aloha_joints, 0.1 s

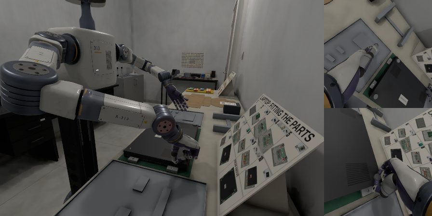R joints 67 47 -89 83 89 -35 -20, 606 -190 18, 2 2 -100, 63 77 3, 9, tips 18 30 108, 18 63 109, 7 45 70, -10 41 63, -22 40 56. L joints 6 77 -29 127 52 -43 129, 465 256 111, 30 -81 -50, -54 -58 61, 30, tips 56 -104 74, 27 -143 97, 4 -154 102, -18 -145 97, -40 -123 85. Torso joints 720. Base. Camera 688 -690 380, -31 90 -30, 94 33 3
[0.106, 1.350, -0.502, 2.213, 0.916, -0.742, 2.247, 0.31, 0.056, -0.104, 0.074, 0.027, -0.143, 0.097, 0.004, -0.154, 0.102, -0.018, -0.145, 0.097, -0.040, -0.123, 0.085, 1.173, 0.813, -1.561, 1.450, 1.552, -0.615, -0.353, 0.09, 0.018, 0.030, 0.108, 0.018, 0.063, 0.109, 0.007, 0.045, 0.070, -0.010, 0.041, 0.063, -0.022, 0.040, 0.056, 0.720, 0.000, 0.000, 0.000]

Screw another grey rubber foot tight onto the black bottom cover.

[0.106, 1.351, -0.502, 2.212, 0.918, -0.741, 2.245, 0.31, 0.057, -0.104, 0.074, 0.027, -0.143, 0.097, 0.004, -0.153, 0.103, -0.018, -0.145, 0.098, -0.040, -0.122, 0.085, 1.172, 0.809, -1.563, 1.450, 1.547, -0.614, -0.347, 0.14, 0.020, 0.028, 0.107, 0.017, 0.066, 0.108, 0.007, 0.045, 0.070, -0.010, 0.041, 0.062, -0.021, 0.040, 0.056, 0.720, 0.000, 0.000, 0.000]
